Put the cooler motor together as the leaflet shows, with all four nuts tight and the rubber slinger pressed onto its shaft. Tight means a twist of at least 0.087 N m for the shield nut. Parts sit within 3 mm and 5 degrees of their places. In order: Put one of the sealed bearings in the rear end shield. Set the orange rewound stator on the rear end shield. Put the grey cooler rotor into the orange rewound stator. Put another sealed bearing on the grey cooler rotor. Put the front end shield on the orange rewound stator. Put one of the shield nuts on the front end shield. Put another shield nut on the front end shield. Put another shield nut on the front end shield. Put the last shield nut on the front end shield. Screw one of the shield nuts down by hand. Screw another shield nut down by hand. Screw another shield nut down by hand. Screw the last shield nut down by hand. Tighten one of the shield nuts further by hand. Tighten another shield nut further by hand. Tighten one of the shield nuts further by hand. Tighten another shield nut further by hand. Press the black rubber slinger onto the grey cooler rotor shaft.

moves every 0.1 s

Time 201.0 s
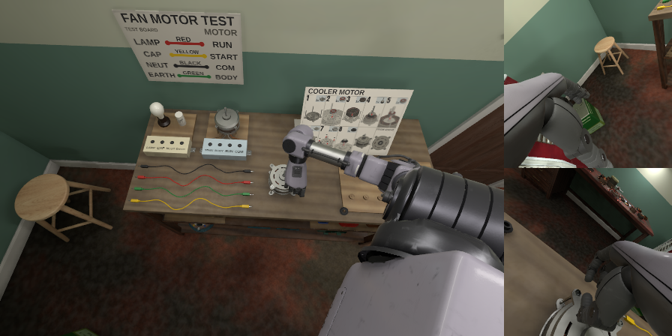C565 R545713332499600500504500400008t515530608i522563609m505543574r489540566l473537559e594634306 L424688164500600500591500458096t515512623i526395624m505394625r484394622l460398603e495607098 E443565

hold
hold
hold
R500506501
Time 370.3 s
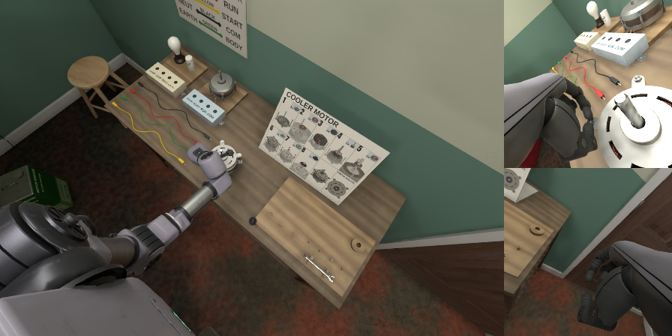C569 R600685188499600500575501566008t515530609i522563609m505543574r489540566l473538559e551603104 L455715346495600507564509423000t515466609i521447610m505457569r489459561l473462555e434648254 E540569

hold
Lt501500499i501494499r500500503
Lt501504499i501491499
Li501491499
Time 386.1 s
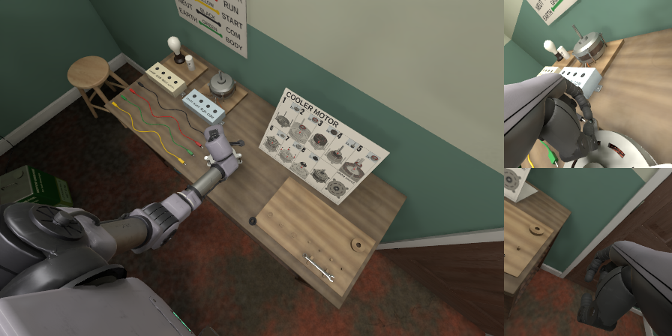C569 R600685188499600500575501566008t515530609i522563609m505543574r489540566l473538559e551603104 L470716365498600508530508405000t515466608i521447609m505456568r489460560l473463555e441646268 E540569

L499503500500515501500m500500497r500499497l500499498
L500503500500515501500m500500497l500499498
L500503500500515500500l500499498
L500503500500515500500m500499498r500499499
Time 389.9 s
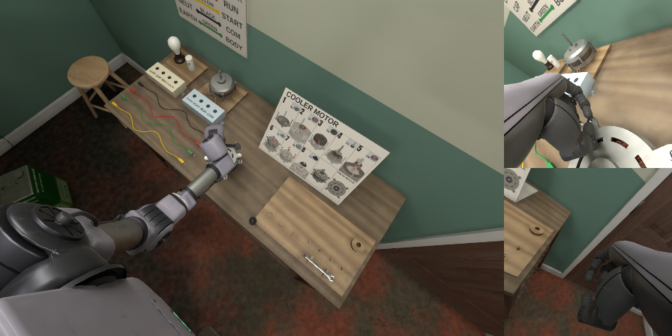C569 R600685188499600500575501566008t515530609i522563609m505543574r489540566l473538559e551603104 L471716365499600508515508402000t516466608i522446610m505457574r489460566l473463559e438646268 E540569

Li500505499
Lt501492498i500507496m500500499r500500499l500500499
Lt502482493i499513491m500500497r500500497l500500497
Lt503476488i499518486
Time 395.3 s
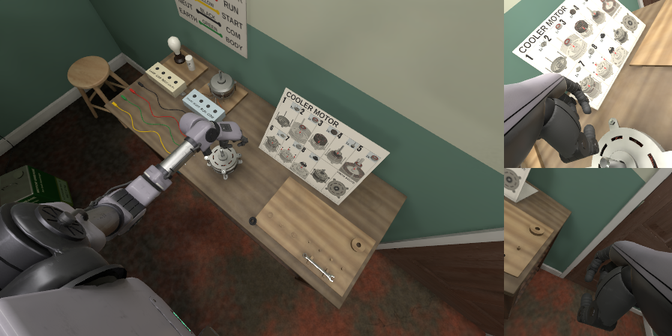C569 R600685188499600500575501566008t515530609i522563610m505543574r489540566l473538559e551603104 L487702352506600503403507477008t515469608i522437610m505456574r489460566l473462559e422641278 E540569

L513521491499536499500
L508522495499526499500
L503515497499514499500
hold
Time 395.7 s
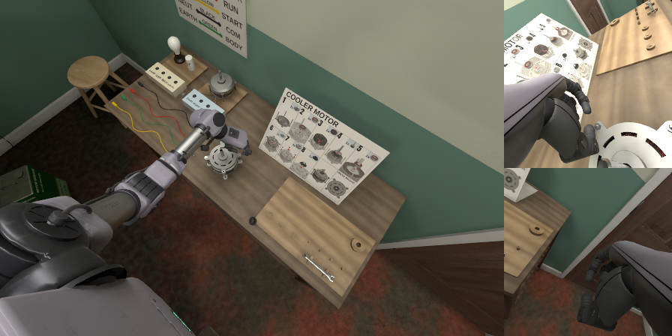C569 R600684188499600500575501566008t515530609i522563609m505543574r489540566l473538559e550603104 L491710350508600499402508516008t515469608i522437610m505456574r489460566l473462559e433639287 E540569

hold
L500500500
hold
L501505501500499500500
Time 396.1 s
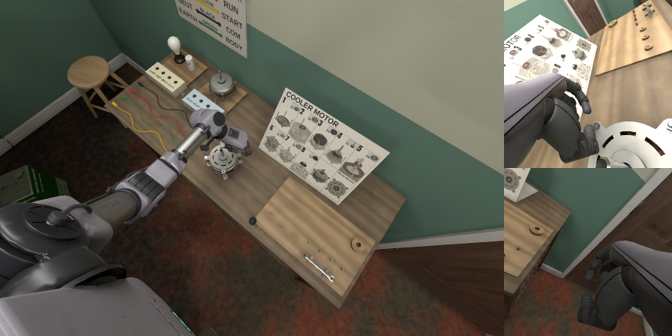C569 R600685188499600500575501566008t515530609i522563609m505543574r489540566l473538559e551603104 L491711349508600499402508516008t515469608i522437610m505456574r489460566l473462559e433639287 E540569

L501509501
L501511500
L500509500
L500508500
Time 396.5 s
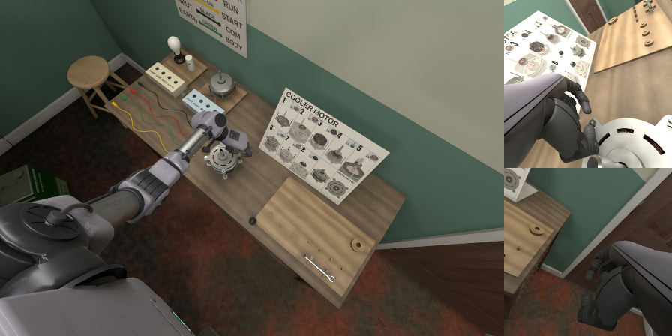C569 R600685188499600500575501566008t515530609i522563609m505543574r489540566l473538559e551603104 L491715350508600499402508515008t515469608i522437610m505456574r489460566l473462559e436639288 E540569

L500506500
L501504500
hold
Lt500498501i500503500
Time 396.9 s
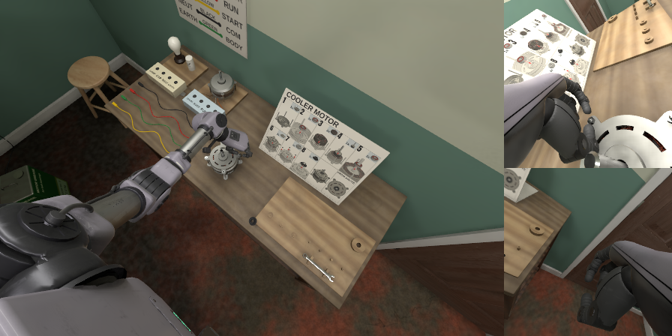C569 R600685188499600500575501566008t515530609i522563609m505543574r489540566l473538559e551603104 L491716350508600499402508515007t516469607i522437610m505456574r489460566l473462559e437639288 E540569

Lt500497501i500505500
Lt500497501
Lt500497501i500505500
Li500505500
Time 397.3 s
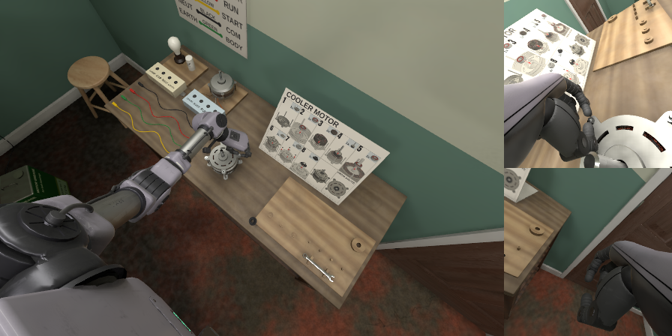C569 R600685188499600500575501566008t515530609i522563609m505543574r489540566l473538559e551603104 L491716350508600499402508515002t516466607i522442610m505456574r489460566l473462559e437639288 E540569

Lt500498501i500505500
Lt500503501i500505500
Lt500501501i500501500
Lt501493498i499507496m500500499r500500499l500500499
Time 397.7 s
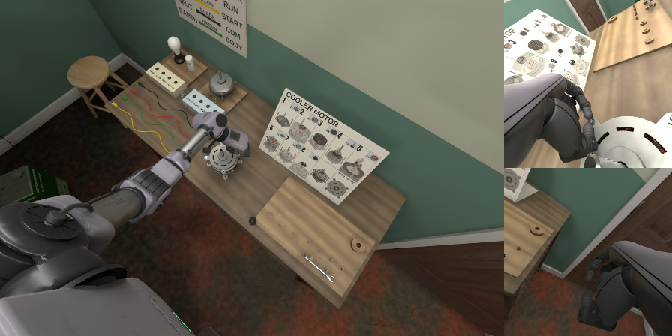C569 R600685188499600500575501566008t515530609i522563609m505543574r489540566l473538559e551603104 L492716350508600499402508515000t515467608i521447610m505456574r489460566l473462559e437639288 E540569

Lt502484494i499513491m500500497r500500497l500500497
Lt503480490i498517487
Lt504481490m500500497r500500497
Li499517488m500500497r500500497l500500498
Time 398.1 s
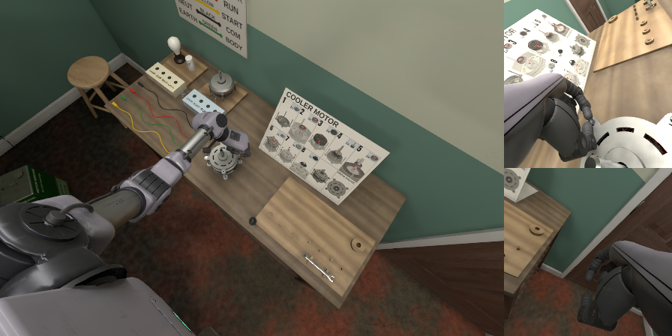C569 R600685188499600500575501566008t515530609i522563609m505543574r489540566l473538559e551603104 L492716350508600499402508515000t515465608i521448609m505456571r489460562l473462556e437639288 E540569

L499503499m500500497l500500498
L499503499500503500500m500500497r500500497l500500498
L499503499500508500500t504480489m500500497l500499498
L499503499500513500500m500500497r500499497l500499498
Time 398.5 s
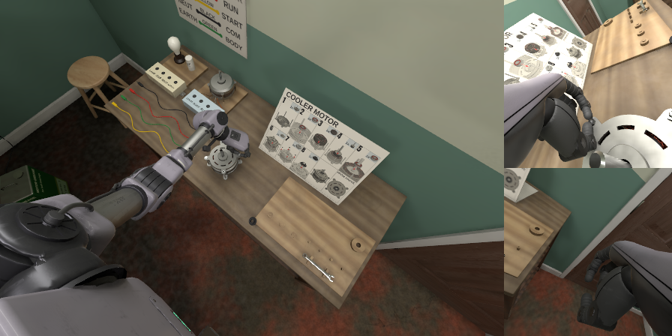C569 R600685188499600500575501566008t515530609i522563609m505543574r489540566l473538559e551603104 L492716350508600498403508522000t515465608i521447609m505456567r489460559l473462554e438638290 E540569

L499503499500515500500m500500497l500499498
L499503499500515500500m500500497r500499498l500499498
L499503499500515500500m500499498r500499498
L499504499501515500500m500499498r500499499l500499499
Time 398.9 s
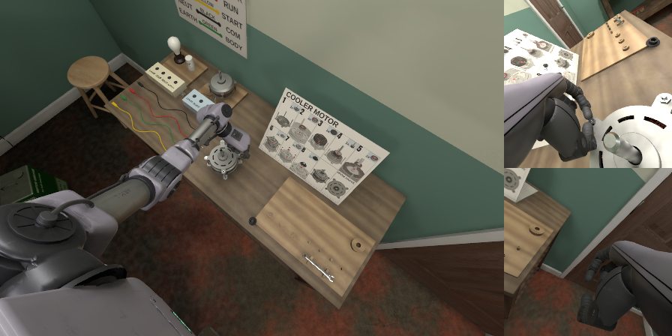C569 R600685188499600500575501566008t515530609i522563609m505543574r489540566l473538559e550603104 L492716350508600496410508542000t515465608i521447609m505455563r488458556l472461551e444634296 E540569

L499504499501515500500r500499499l500499499
L499504499500512500500
hold
hold
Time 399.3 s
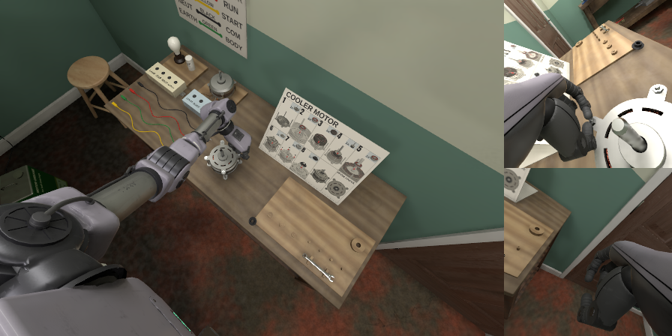C569 R600685188499600500575501566008t515530609i522563609m505543574r489540566l473538559e550603104 L492716350507600496416508553000t514464608i521447609m505455562r488457556l472460551e450630301 E540569

L498503499t501499500i500501500m500501512r500503510l501503509
Lt501495501i500503501
hold
Lt501502500i500494500m500500503r500500503
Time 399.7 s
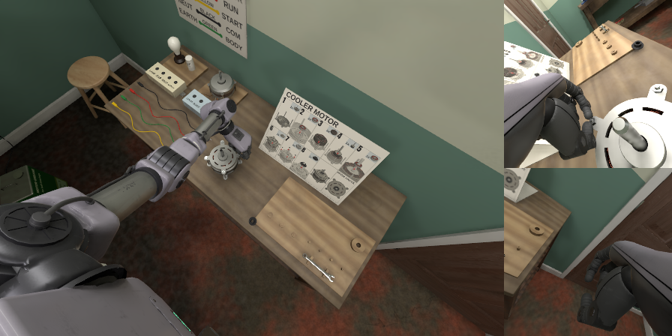C569 R600685188499600500575501566008t515530609i522563609m505543574r489540566l473538559e551603104 L492715350507600496416508553000t514463609i521447610m505456574r489460565l473463559e450630301 E540569

Lt501506499i501491499
Lt501507500
hold
hold
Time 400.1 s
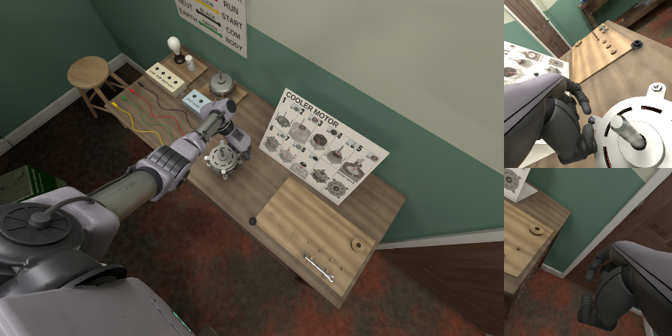C569 R600685188499600500575501566008t515530609i522563609m505543574r489540566l473538559e551603104 L492716350507600496416508553006t514469608i522438609m505457574r489460566l473463560e451630301 E540569

hold
L499499499500496500500
L499496500500489500500
L498491500500482500500
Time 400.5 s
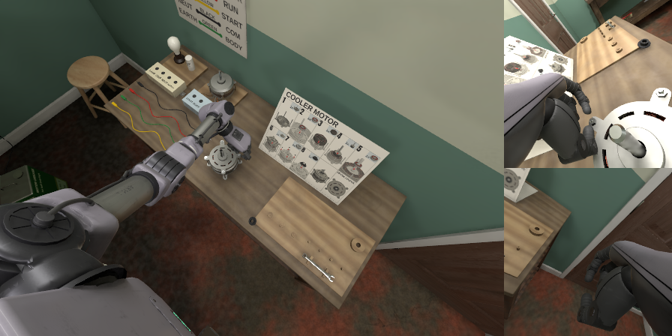C569 R600684188499600500575501566008t515530609i522563609m505543574r489540566l473538559e551603104 L492715350507600496411508545008t514470609i522438609m505457574r489460566l473463560e447633298 E540569

L497485500500478500500
L498485500501482500500
L501492500500491499500
L502497501500497499500
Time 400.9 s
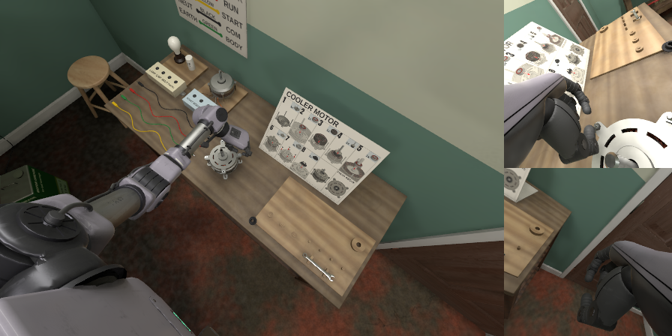C569 R600684188499600500575501566008t515530609i522563609m505543574r489540566l473538559e551603104 L492711350508600498404508525008t515470609i522438609m505457574r489460566l473463560e436638290 E540569

hold
hold
L499505499
L498510499500499500500
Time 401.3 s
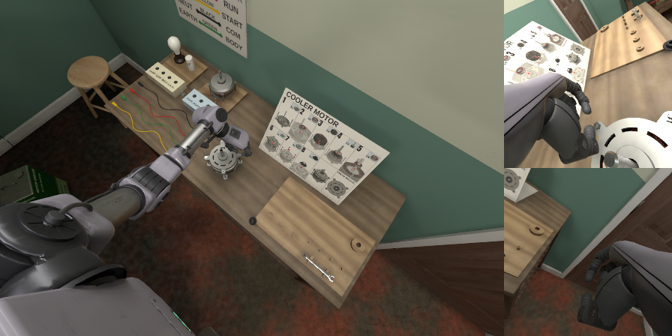C569 R600685188499600500575501566008t515530609i522563609m505543574r489540566l473538559e551603104 L491712350508600498404508525008t515470609i522438609m505457574r489460566l473463560e436638290 E540569

L499512499
L500510499
L501507500
L500506500
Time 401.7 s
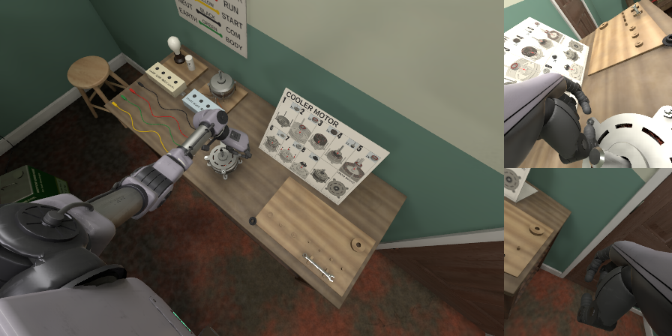C569 R600685188499600500575501566008t515530609i522563609m505543574r489540566l473538559e551603104 L491716349508600498403508524007t516470608i522438609m505457574r489460566l473463560e438638291 E540569

L500504500
hold
Lt500498501i500501500
Lt500495501i500505500
hold
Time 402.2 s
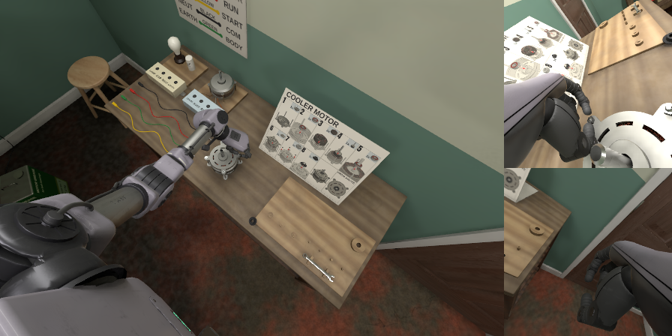C569 R600685188499600500575501566008t515530609i522563610m505543574r489540566l473538559e551603104 L491716350508600499403508524003t516466608i522440609m505457574r489460566l473463560e439637291 E540569

Li500505500
Li500505500
Lt500499501i500505500
Lt500498501i500505500
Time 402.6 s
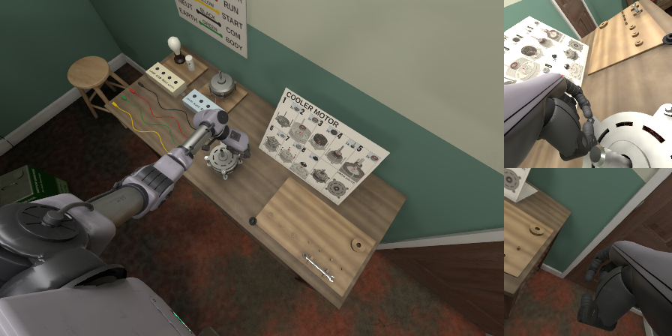C569 R600685188499600500575501566008t515530609i522563609m505543574r489540566l473538559e551603104 L491716350508600498403508524000t515465608i522445610m505457574r489460566l473463560e439638291 E540569

Lt500502501i500505500
L500503498500501500500t501493497i499507496m500500499r500500499l500499499
L499503498500506500500t502485492i499514490m500500497r500500497l500500498
L499503499500511500500t504478489i499518486l500500497
